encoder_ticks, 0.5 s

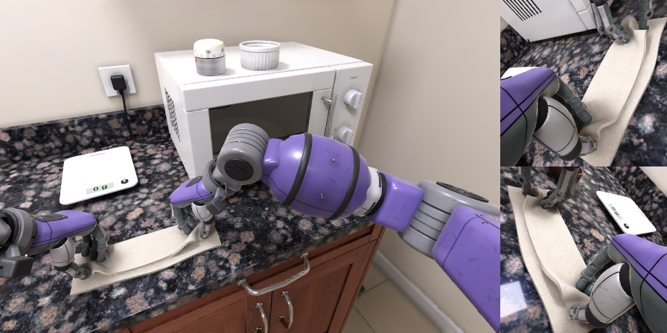R joints 84 42 -58 106 59 -69 15, 537 -88 20, 0 -1 -100, 76 65 -1, 19, tips 15 29 124, 21 64 125, 4 63 125, -13 63 121. L joints 101 48 -81 107 66 -55 22, 538 97 21, 1 0 -100, -77 64 -1, 19, tips 14 -30 124, 21 -64 125, 4 -64 125, -12 -63 122. Torso joints 424. Camera 169 -37 414, 75 -35 -56, -42 -91 0
3002,2523,1389,3258,2724,1264,2221,19,15,29,124,21,64,125,4,63,125,-13,63,121,3200,2593,1123,3261,2801,1422,2298,19,14,-30,124,21,-64,125,4,-64,125,-12,-63,122,424

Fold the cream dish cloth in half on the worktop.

2996,2535,1391,3271,2727,1265,2223,42,15,16,123,22,75,124,4,76,125,-13,71,121,3197,2604,1124,3274,2799,1421,2301,36,15,-22,124,21,-75,125,4,-75,125,-12,-71,122,423
